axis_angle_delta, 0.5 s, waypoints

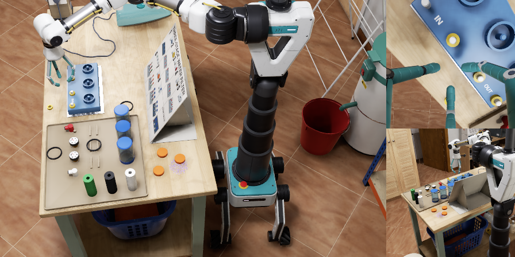R -136 -853 938, 0 0 -100, 87 50 0, 40, tips 0 -26 199, 23 14 199, -23 13 199. Base. Camera 1321 -378 2414, -62 4 -78, 5 100 1

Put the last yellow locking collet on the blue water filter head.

position: 8.8 -5.8 -2.4; rotation: -0.61 0.79 0.07 0.1; gripper: 4.0; thumb: 0.0 0.0 0.0; index: 0.0 0.0 0.0; middle: 0.0 0.0 0.0
base: 0.0 0.0 0.0
